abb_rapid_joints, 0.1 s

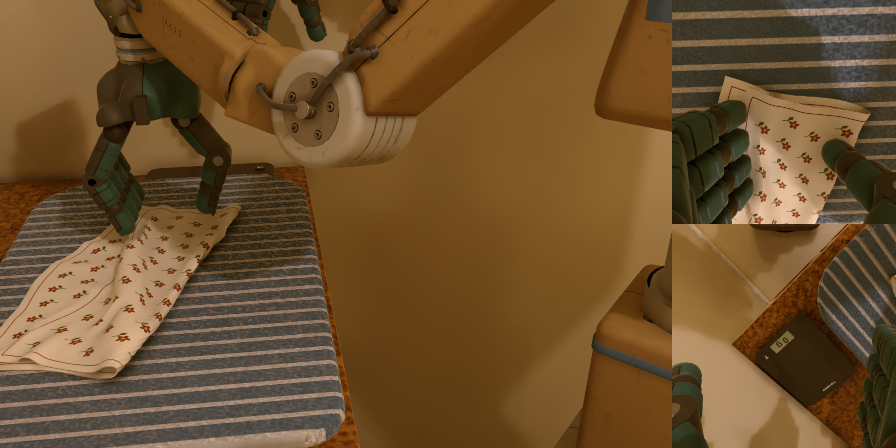R joints 67 -7 49 7 -111 -65, 646 4 266, 0 0 -100, 0 100 0, 156, tips 0 -96 181, 43 93 184, 14 93 184, -14 93 184, -43 93 184. L joints 37 15 74 17 -110 51, 590 278 125, -1 -1 -100, -72 -70 2, 70, tips 0 51 181, 43 -45 184, 14 -45 184, -14 -45 184, -43 -45 184. Torso joints 739. Camera -94 785 515, 56 -69 -46, -78 -62 -1
T_ROB_R: MoveAbsJ [67.2,-7.1,49.2,7.1,-111.3,-64.9], vmax, fine, tool0;
T_ROB_R: g_MoveTo 156.4;
T_ROB_R: Set_thumb [0.0,-95.8,180.6];
T_ROB_R: Set_index [42.7,92.9,183.7];
T_ROB_R: Set_middle [14.2,92.9,183.7];
T_ROB_R: Set_ring [-14.2,92.9,183.7];
T_ROB_R: Set_little [-42.7,92.9,183.7];
T_ROB_L: MoveAbsJ [36.5,15.1,74.1,16.8,-109.9,51.2], vmax, fine, tool0;
T_ROB_L: g_MoveTo 69.7;
T_ROB_L: Set_thumb [0.0,50.8,180.7];
T_ROB_L: Set_index [42.7,-44.6,183.6];
T_ROB_L: Set_middle [14.2,-44.6,183.6];
T_ROB_L: Set_ring [-14.2,-44.6,183.6];
T_ROB_L: Set_little [-42.7,-44.6,183.6];
Set_torso [739.4];

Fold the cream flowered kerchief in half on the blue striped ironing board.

T_ROB_L: MoveAbsJ [37.5,14.9,72.8,18.1,-111.2,56.0], vmax, fine, tool0;
T_ROB_L: g_MoveTo 68.5;
T_ROB_L: Set_thumb [0.0,49.4,180.5];
T_ROB_L: Set_index [42.7,-45.2,183.7];
T_ROB_L: Set_middle [14.2,-45.1,183.7];
T_ROB_L: Set_ring [-14.2,-45.1,183.7];
T_ROB_L: Set_little [-42.7,-45.2,183.7];
